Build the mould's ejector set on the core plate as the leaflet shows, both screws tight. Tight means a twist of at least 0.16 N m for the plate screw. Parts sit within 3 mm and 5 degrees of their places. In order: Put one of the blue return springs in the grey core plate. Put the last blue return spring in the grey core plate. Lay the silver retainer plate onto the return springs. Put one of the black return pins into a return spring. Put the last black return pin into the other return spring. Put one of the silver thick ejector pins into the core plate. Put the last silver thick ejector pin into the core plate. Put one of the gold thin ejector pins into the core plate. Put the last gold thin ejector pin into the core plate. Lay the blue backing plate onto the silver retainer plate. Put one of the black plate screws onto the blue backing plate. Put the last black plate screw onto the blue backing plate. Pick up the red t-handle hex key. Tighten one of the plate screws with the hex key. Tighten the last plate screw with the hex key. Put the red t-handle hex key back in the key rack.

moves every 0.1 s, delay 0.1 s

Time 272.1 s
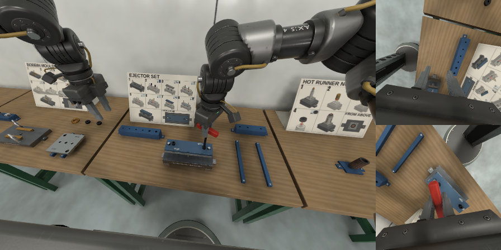C546 R517592327500600500437500422018e576510313 L422577337500600500515500599040e379498294

R499499500500497499500
R500499499501482500500e494479489
R500499498501466500500e494477487
R501499499500455500500
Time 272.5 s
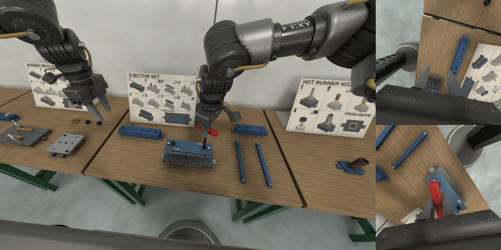C546 R517592327500600500449500414018e574507311 L422577337500600500515500599040e379498293

R500499499500453500500
R500500500500453500500e498493496
R500500501500452500500
R501499500500452500500
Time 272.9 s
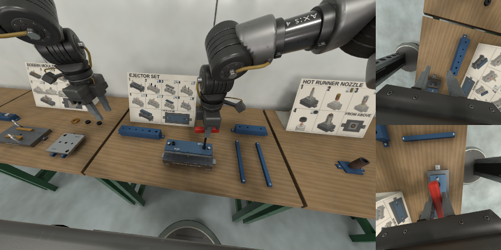C546 R517592327500600500510500400018e573502308 L422577337500600500515500599040e379498294

R500499499500453500500
R500499499500453500500
R500500500500453500500
R501500501500452500500
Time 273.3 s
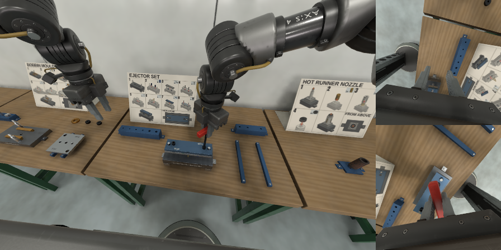C546 R517592327500600500567500426018e572500307 L422577337500600500515500599040e379498294

R500500500500452500500
R500499500500453500500
R501499499500452500500e496491494
R500499499500452500500
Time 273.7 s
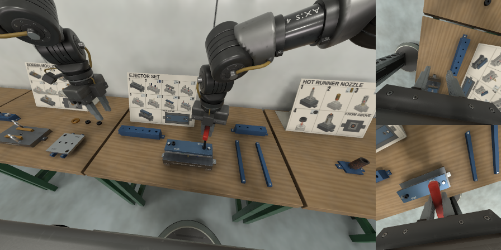C546 R517592327500600500598500481018e572498306 L422577337500600500515500599040e379498294

R500499500500453500500
R500500500500453500500
R500500500500452500500e496493494
R500500500500452500500
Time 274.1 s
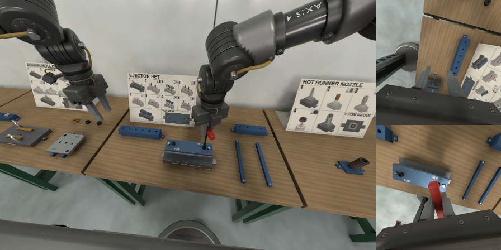C546 R517592327500600500590500544018e570496304 L422577337500600500515500599040e379498294

R500499500500456500500
R501499500500470500500
hold
hold
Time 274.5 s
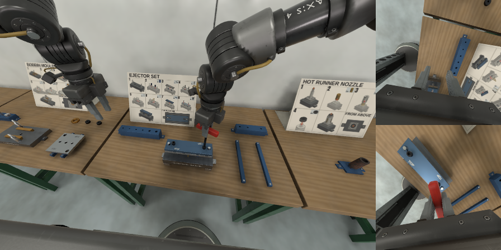C546 R517592327500600500558500582018e568493302 L422577337500600500515500599040e379498294

hold
hold
R500499499500500500500
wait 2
R499500500
hold
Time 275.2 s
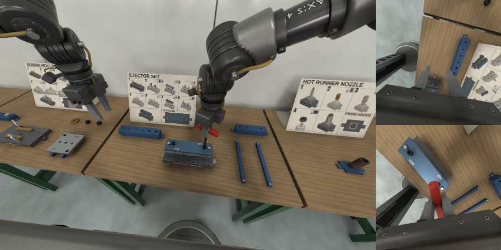C546 R517592327500600500557500582018e568493302 L422577337500600500515500599040e379498294

hold
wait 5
R500501500
hold
R501502500
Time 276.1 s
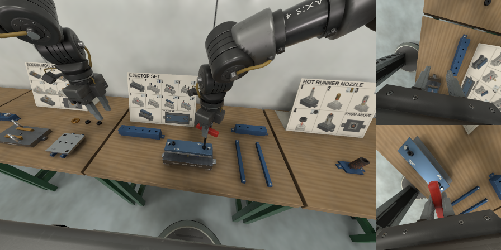C546 R517592327500600500557500582018e568493302 L422577337500600500515500599040e379498294

R500502500
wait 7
R500500500
hold
hold
hold
hold
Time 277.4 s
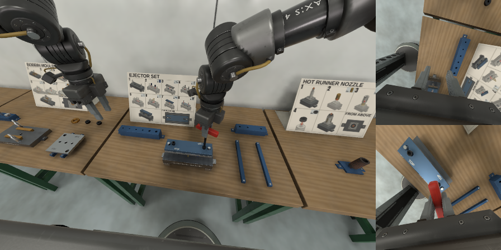C546 R517592327500600500557500582018e568493302 L422577337500600500515500599040e379498294

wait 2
R500501500
hold
R500502500500502500500
R500501500500505500500
R500501500500508500500
R500502500500509500500
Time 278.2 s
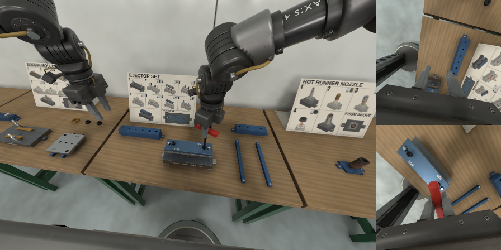C546 R517592327501600500559500580018e568493302 L422577337500600500515500599040e379498294

R500501500500509500500
R500500500500509500500
R500500500500509500500
R500501500500509500500
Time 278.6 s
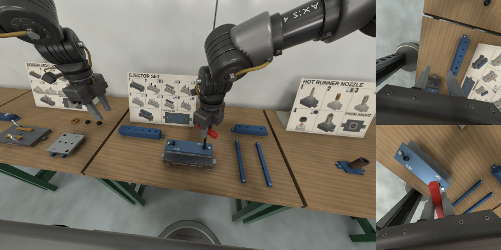C546 R517593327501600499569500573018e568495303 L422577337500600500515500599040e379498294

R500501500500509500500
R500502500500509500500
R500502500500509500500
R500501499501509500500
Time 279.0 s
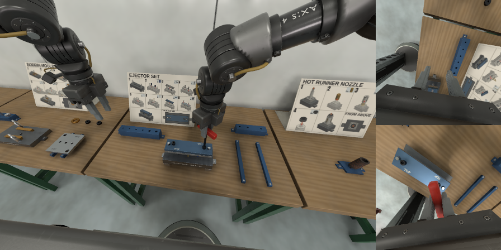C546 R517593327501600499577500564018e569495304 L422577337500600500515500599040e379498294

R500499500500497500500
hold
hold
hold
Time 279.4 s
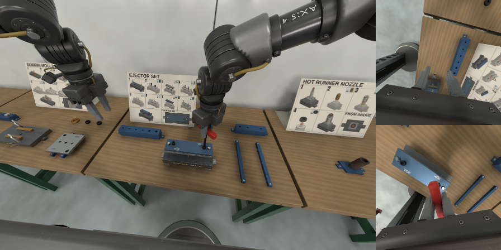C546 R517593327501600499577500563018e569496304 L422577337500600500515500599040e379498294

hold
hold
R500501500
R500502500
R500503500
hold
R500502500
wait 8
R501503500
hold
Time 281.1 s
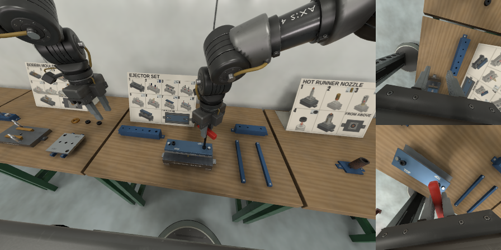C546 R517594327501600499577500563018e568496304 L422577337500600500515500599040e379498294

R500504500500506500500
R500504500500518500500
R500503500500527500500
R500503500500532500500
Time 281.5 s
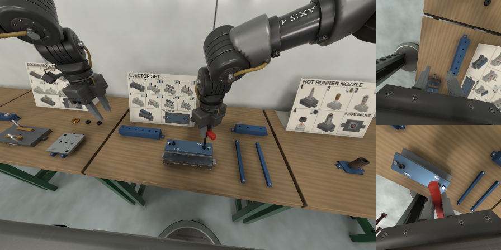C546 R517594327501600500586499552018e569496305 L422577337500600500515500599040e379498294

R501504500500532500500
R501504500500532500500
R501503500500532500500
R501503500500532500500
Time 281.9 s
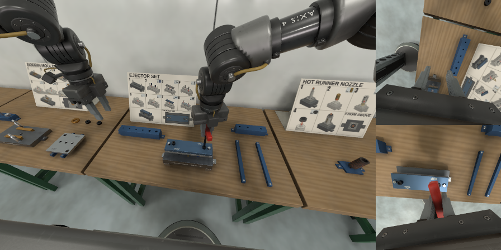C546 R517594327501600500599499512018e570499306 L422577337500600500515500599040e379498294

R501504500500533500500
R501504500500533500500
R501504500500532500500
R501503500500532500500
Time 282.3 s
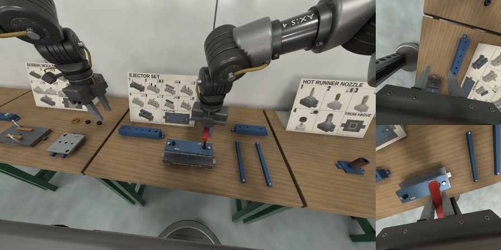C546 R517594327500600500595500469018e572501308 L422577337500600500515500599040e379498294

R501503500500532500500
R500504500500533499500
R500504500500533499500
R501504500500532500500
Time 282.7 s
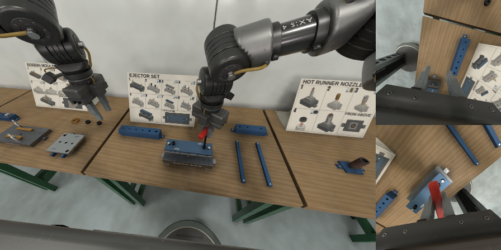C546 R517594327500600500574500432018e573503309 L422577337500600500515500599040e379498294

R501503500500532500500
R501503500500532500500
R501504500500532500500
R501504500500532500500
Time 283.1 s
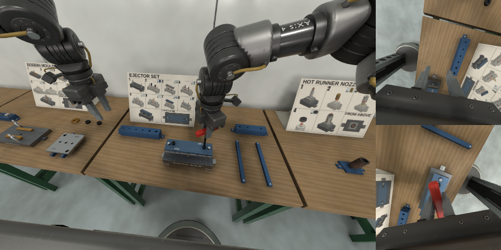C546 R517594327500600500544500410018e573506310 L422577337500600500515500599040e379498294

R500504500500532499500
R500504500500533499500
R501503500500533500500
R501503500500532500500
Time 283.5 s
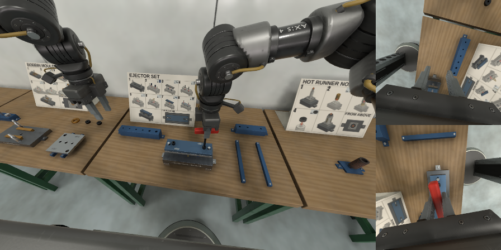C546 R517594327501600500497500400018e574508312 L422577337500600500515500599040e379498294

R501504500500532500500
R501504500500532500500
R501504500500532500500
R501503500500533500500
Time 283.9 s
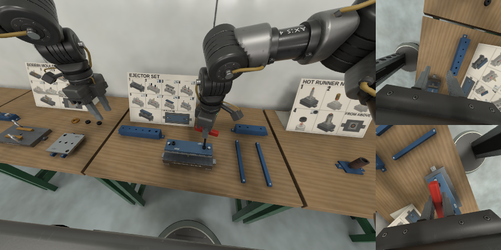C546 R517594327501600501456501410018e574510313 L422577337500600500515500599040e379498294

R501501500500525500500
R501499500
R501498500500501500500
R501498500500496500500
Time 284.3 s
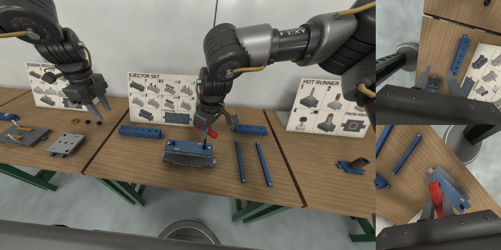C546 R517594327500600500434500425018e575512313 L422577337500600500515500599040e379498294

R500498500500495499500
R499498500
R499497500
R500496500
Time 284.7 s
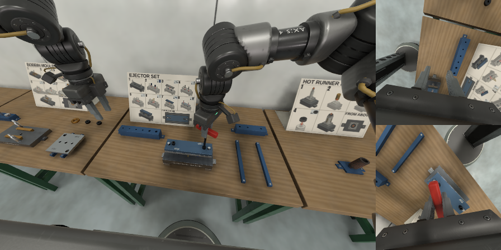C546 R517593327501600500438501422018e574511313 L422577337500600500515500599040e379498294

hold
hold
hold
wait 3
R501499500500500501500e502497498
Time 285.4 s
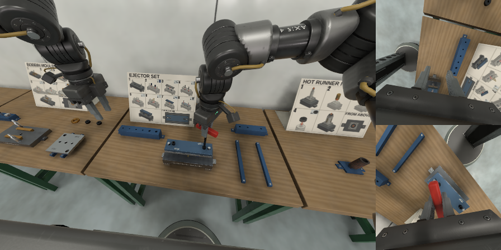C546 R517592327501600500438501422018e574511313 L422577337500600500515500599040e379498294

hold
R501499500500490501500e500487493
R500500500500473500500e496478488
R500499500500459500500
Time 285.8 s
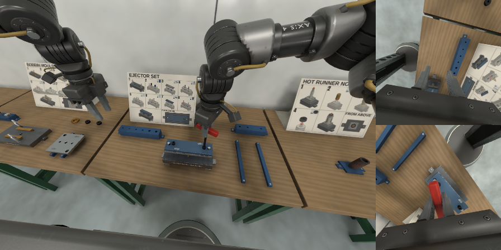C546 R517592327500600500445500417018e575509312 L422577337500600500515500599040e379498293

R500499499500454500500e497487492
R500499499500453500500
R501500500500453500500
R500500500500453500500
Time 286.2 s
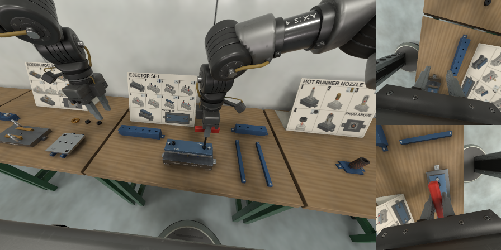C546 R517592327500600500503500400018e573502308 L422576337500600500515500599040e379498294

R500500500500452500500
R499499499500452500500
R499499499500452500500
R500499500500453500500
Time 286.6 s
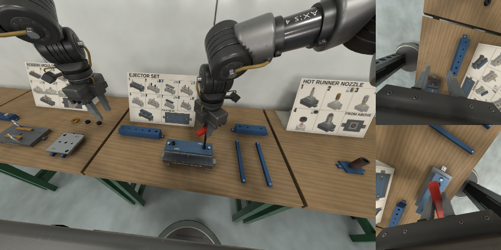C546 R517592327500600500562500421018e572501307 L422576337500600500515500599040e379498294

R500500500500452500500
R501500500500453501500
R501500499500453501500e498492495
R501499500500452500500
